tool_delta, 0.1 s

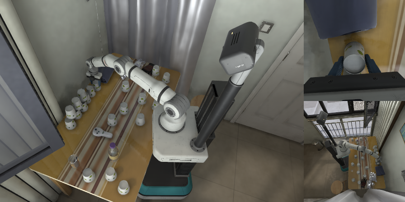R -343 1240 1117, 0 100 0, 96 0 -29, 55. Base. Camera 1297, 7 79 61, 100 -9 0

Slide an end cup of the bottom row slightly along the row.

R502499497500500500497 B500500500
